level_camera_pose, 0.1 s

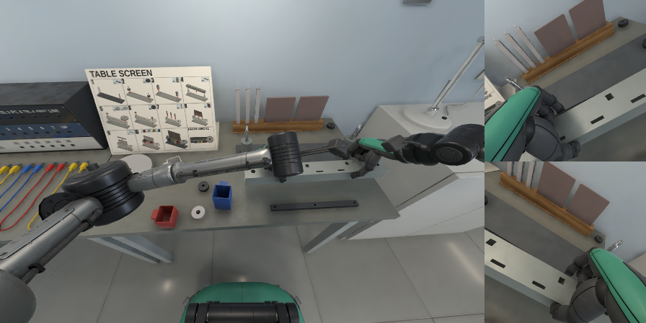R 331 389 307, -17 99 -2, -7 0 100, 27, tips 15 17 124, 16 72 125, 6 45 63, -10 43 56, -22 42 51. L 112 388 289, 18 98 1, 8 0 -100, 26, tips 15 -18 124, 16 -73 125, 6 -45 63, -10 -42 56, -21 -41 51. Base. Head 0 38. Camera 480, 0 76 64, 100 0 0
R583597327483599498493500600027t500500500i500500500m500500500r500500500l500500500 L528597322518598501508500400026t500500500i500500500m500500500r500500500l500500500 B500500500 E500500

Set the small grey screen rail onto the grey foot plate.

R582589328483599498493500600011t501524495i502478494 L528589324517598501507500400011t501477495i503524493l501501501
